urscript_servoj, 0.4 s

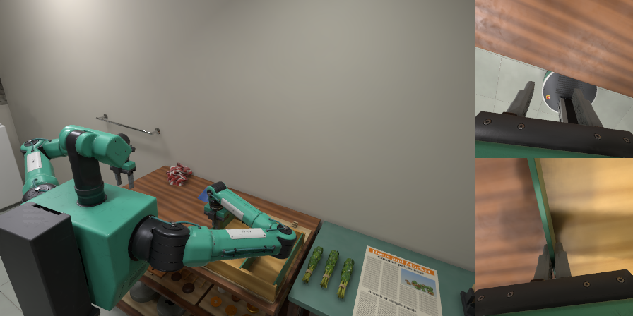R joints 69 45 -75 114 -104 95 -105, 518 -192 65, 0 0 -100, -16 -99 0, 5. L joints 102 59 -85 129 -76 98 -109, 429 242 243, 0 0 -100, 0 -100 0, 60. Torso joints 606. Base. Camera -439 -625 912, 86 31 -41, 36 -93 5
servoj([1.1992, 0.7909, -1.3088, 1.9856, -1.8112, 1.6656, -1.8337]) # right
rq_move(242) # right
servoj([1.7782, 1.0248, -1.4751, 2.2456, -1.3196, 1.7120, -1.9017]) # left
rq_move(116) # left
set_torso([0.606])
set_base([0.000, 0.000, 0.0000])

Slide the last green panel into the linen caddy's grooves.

servoj([1.1983, 0.7931, -1.3089, 1.9906, -1.8111, 1.6659, -1.8309]) # right
rq_move(198) # right
servoj([1.7785, 1.0267, -1.4745, 2.2457, -1.3189, 1.7128, -1.9034]) # left
